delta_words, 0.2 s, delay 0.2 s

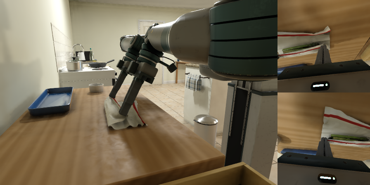R -124 192 731, -49 86 -15, 26 -3 -97, 2. L -52 189 505, -44 89 -15, 26 -3 -97, 2. Base. Camera 235, 0 24 97, 100 2 0

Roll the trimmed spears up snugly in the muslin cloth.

R away 1 tipaway 0 open 15 L near 1 tipaway 0 open 14
